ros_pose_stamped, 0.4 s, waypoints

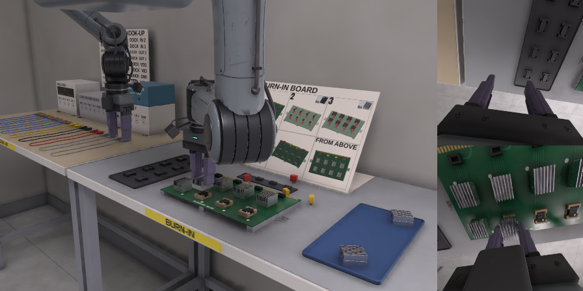R 243 16 68, -1 -1 -100, 1 -100 1, 33. L 240 371 123, 0 0 -100, 0 -100 0, 60. Base. Camera -408 -631 403, 71 65 -26, 68 -74 1
right_pose: {position: {x: 0.2428, y: 0.0161, z: 0.0677}, orientation: {x: 1.000, y: 0.004, z: -0.003, w: 0.003}}
right_gripper: {position: 0.0327}
left_pose: {position: {x: 0.2397, y: 0.3714, z: 0.1231}, orientation: {x: 1.000, y: 0.001, z: -0.001, w: 0.002}}
left_gripper: {position: 0.0603}
base: {forward: 0.0000, left: 0.0000, turn_left: 0.000}

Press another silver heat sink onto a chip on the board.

right_pose: {position: {x: 0.2427, y: 0.0162, z: 0.0623}, orientation: {x: 1.000, y: 0.004, z: -0.002, w: 0.001}}
right_gripper: {position: 0.0000}
left_pose: {position: {x: 0.2397, y: 0.3711, z: 0.1231}, orientation: {x: 1.000, y: 0.001, z: -0.001, w: 0.002}}
